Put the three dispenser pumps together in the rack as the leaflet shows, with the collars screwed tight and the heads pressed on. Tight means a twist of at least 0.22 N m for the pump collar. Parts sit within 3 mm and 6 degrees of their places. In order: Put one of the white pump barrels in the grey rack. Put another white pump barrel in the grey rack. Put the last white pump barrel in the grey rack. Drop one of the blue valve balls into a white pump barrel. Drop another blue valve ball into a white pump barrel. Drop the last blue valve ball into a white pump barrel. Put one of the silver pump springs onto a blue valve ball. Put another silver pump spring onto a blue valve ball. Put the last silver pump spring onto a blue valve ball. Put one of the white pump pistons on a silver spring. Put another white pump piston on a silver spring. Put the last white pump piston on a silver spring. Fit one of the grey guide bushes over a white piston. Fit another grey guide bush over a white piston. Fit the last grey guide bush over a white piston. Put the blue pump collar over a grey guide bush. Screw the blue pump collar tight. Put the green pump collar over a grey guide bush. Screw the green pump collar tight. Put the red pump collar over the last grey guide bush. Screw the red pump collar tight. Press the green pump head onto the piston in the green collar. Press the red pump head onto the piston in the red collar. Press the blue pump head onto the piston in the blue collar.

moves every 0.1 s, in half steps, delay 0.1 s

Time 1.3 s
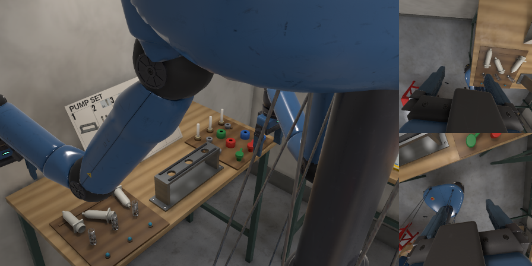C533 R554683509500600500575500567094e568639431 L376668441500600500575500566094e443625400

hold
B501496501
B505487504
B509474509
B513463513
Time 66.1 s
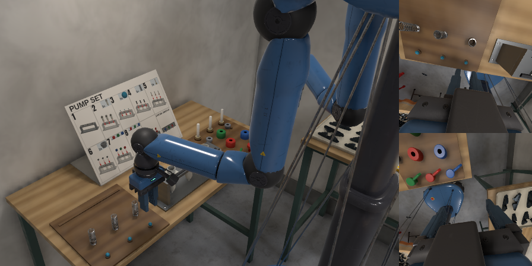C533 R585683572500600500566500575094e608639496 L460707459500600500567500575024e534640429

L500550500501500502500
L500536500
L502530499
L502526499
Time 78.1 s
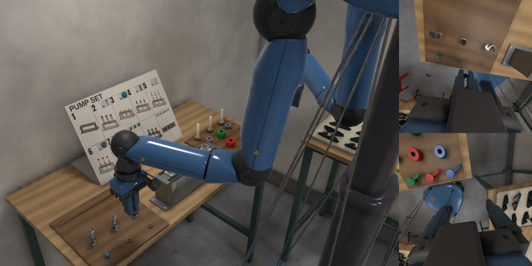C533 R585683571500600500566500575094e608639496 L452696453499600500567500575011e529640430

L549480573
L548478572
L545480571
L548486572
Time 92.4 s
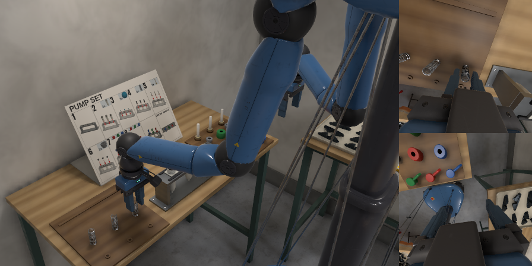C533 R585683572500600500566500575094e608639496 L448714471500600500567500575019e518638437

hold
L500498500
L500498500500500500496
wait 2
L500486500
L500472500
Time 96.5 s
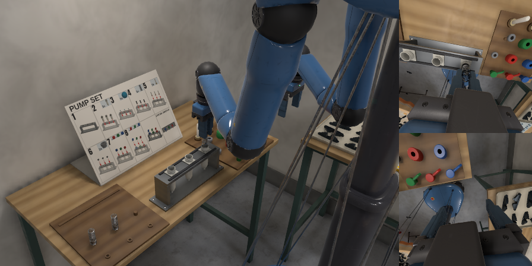C533 R585683572500600500566500575094e608639496 L504684528500600500567500575019e526637452

L502508499
L500510500
L500510500
L498510501
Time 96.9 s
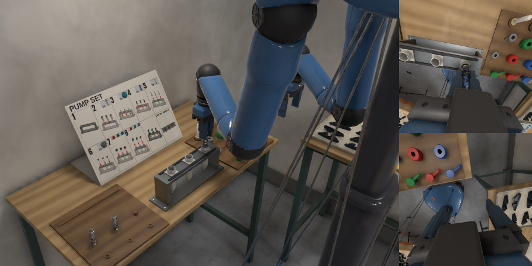C533 R585683572500600500566500575094e608639496 L504686528500600500567500575019e526637452

L500510500
L500512500
L500512500
L500510500
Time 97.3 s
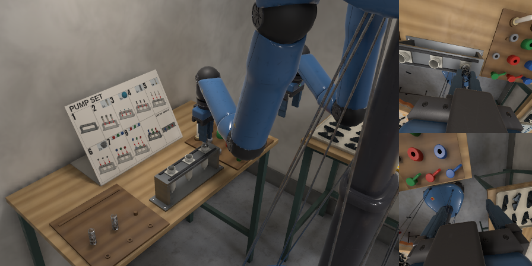C533 R585683572500600500566500575094e608639496 L504689528500600500567500575019e526637451

L500510500
L500510500
L501510502
L501512502
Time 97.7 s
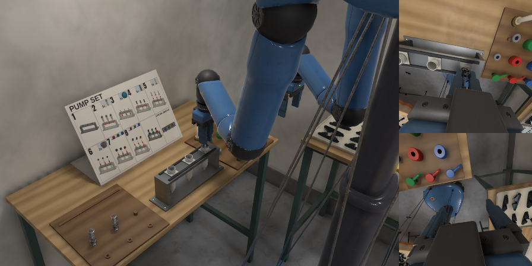C533 R585683572500600500566500575094e608639496 L503691528500600500567500575019e526637451

L502510499
L502508499
L502508499
L500506500
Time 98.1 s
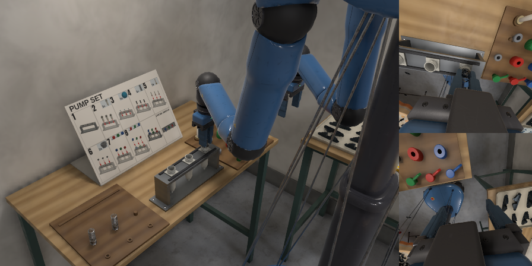C533 R585683572500600500566500575094e608639496 L504694528500600500567500575019e526637451

L500504500
L500504500
hold
hold
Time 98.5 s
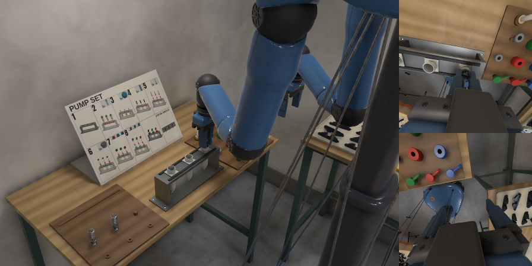C533 R585683572500600500566500575094e608639496 L504695528500600500567500575019e526637451

hold
L500498500500500500515
L500500500500500500511
L500500500
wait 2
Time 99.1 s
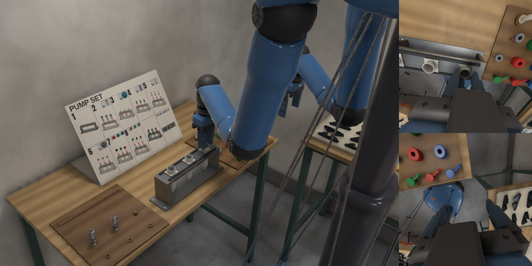C533 R585683572500600500566500575094e608639496 L504695528500600500567500575034e526637451

hold
hold
hold
L495490494
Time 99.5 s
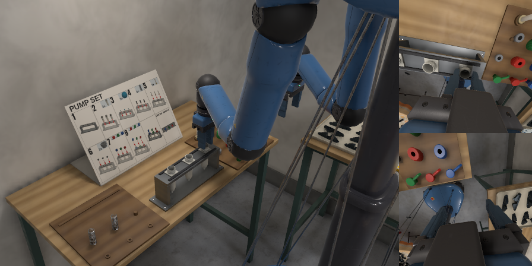C533 R585683572500600500566500575094e608639496 L504695528500600500567500575030e526637451

L488480487
L475484476
L463492463
L449496448
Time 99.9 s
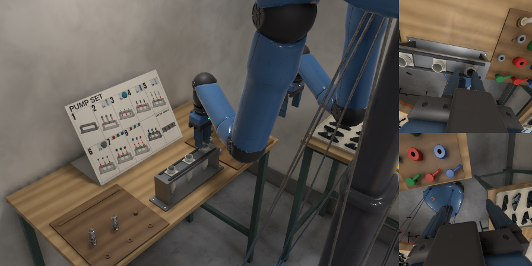C533 R585683572500600500566500575094e608639496 L499692523500600501567500575030e526638448

L444498440
L442498438
L441498439
L439500440
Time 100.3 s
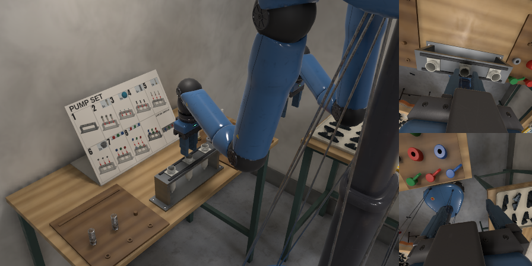C533 R585683571500600500566500575094e608639496 L486691509500600501567499575030e526639440

L438500439
L440500438
L442498438
L442498438
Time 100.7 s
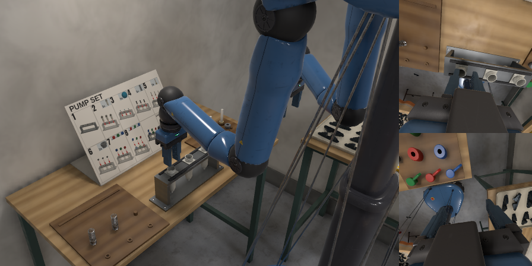C533 R585683572500600500566500575094e608639496 L473691496500600501567499575030e526639436

L441500436
L440502438
L439504440
L438510442
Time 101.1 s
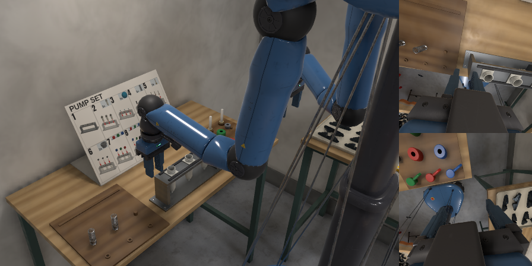C533 R585683572500600500566500575094e608639496 L459692482500600501567499575030e524639435

L438516442
L440518442
L442518441
L440518442
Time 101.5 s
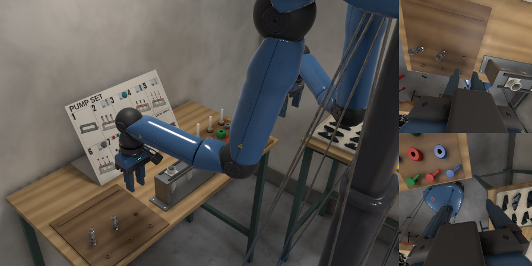C533 R585683572500600500566500575094e608639496 L446695469500600501567499575030e519638435

L443520442
L449528451
L460536462
L477544479
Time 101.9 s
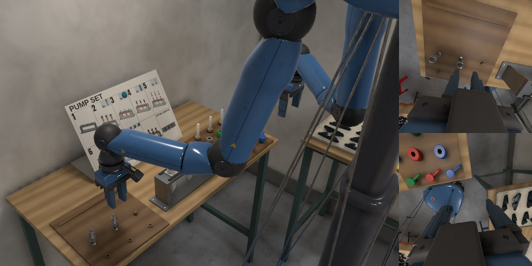C533 R585683572500600500566500575094e608639496 L435702458500600501567499575030e512637435

L490548493
L499542498
L501534502
L501526502
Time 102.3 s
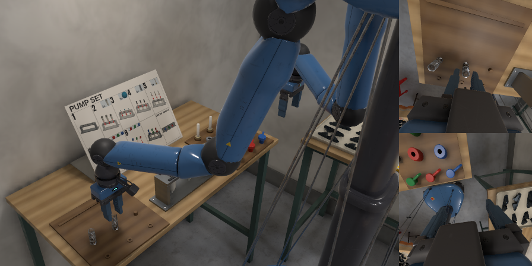C533 R585683572500600500566500575094e608639496 L434711457500600500567500575030e509636436

L502518499
L502508499
hold
hold
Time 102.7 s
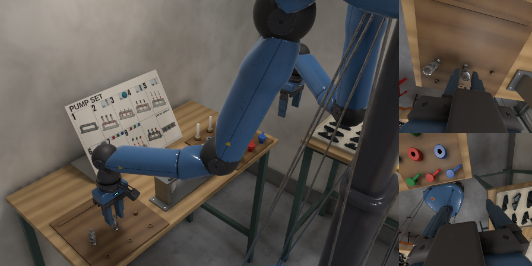C533 R585683572500600500566500575094e608639496 L434714457500600500567500575030e509636436

L500500500500500500486
hold
hold
hold
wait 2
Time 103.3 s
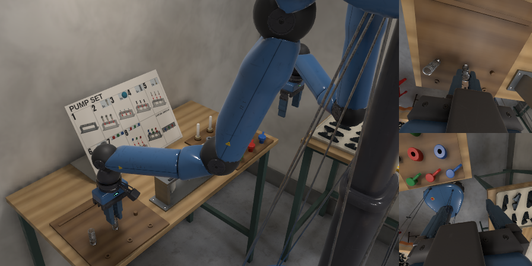C533 R585683572500600500566500575094e608639496 L434714457500600500567500575019e509636436

L500498500500500500496
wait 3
L498488501
L498474501
L501458502
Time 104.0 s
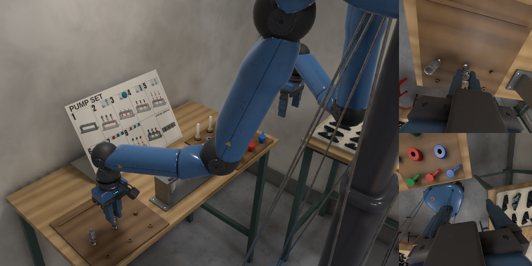C533 R585683572500600500566500575094e608639496 L434711457500600500567500575019e509636436

L503444500
L502430499
L504422502
L516426515
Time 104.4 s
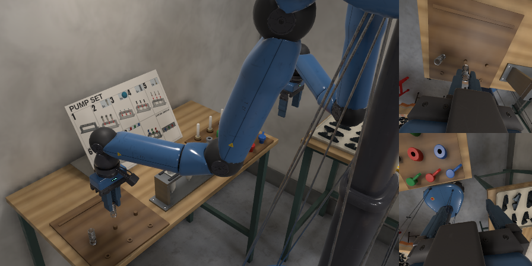C533 R585683572500600500566500575094e608639496 L434696457499600501567500575019e511637435

L531436532
L545454544
L556472553
L559480556
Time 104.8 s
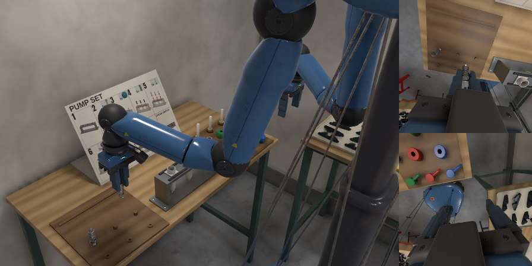C533 R585683572500600500566500575094e608639496 L443686466499600500566500575019e517638436

L558480559
L558478559
L560480558
L560486558
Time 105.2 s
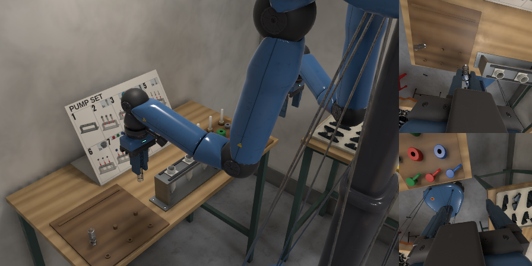C533 R585683572500600500566500575094e608639496 L456681479499600500567500575019e522639436

L560492558
L561496557
L562500558
L562500561
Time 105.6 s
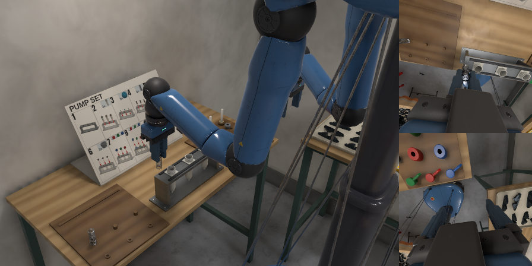C533 R585683572500600500566500575094e608639496 L470680492499600500567500575019e525639437

L559500561
L554500557
L549500551
L545500544
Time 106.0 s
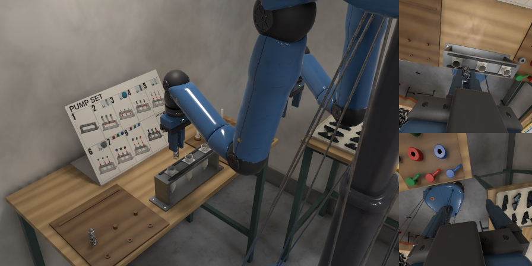C533 R585683572500600500566500575094e608639496 L482680505500600500567500575019e526639440

L537502537
L528508529
L521516519
L513518511
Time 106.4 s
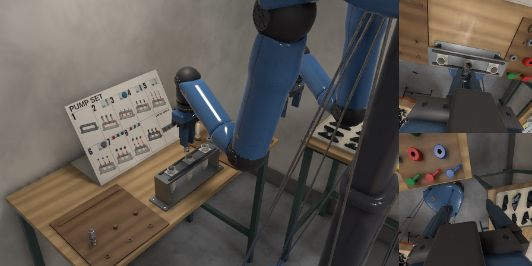C533 R585683572500600500566500575094e608639496 L489682511500600500566500575019e526638442

L504516505
hold
L500502500
hold
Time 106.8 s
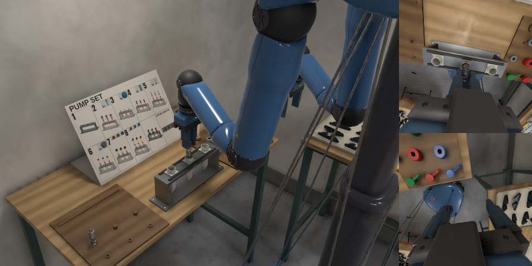C533 R585683572500600500566500575094e608639496 L489684512500600500567500575019e526638442

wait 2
L502500499
L502502499
L502504499
L500508500
L500510500
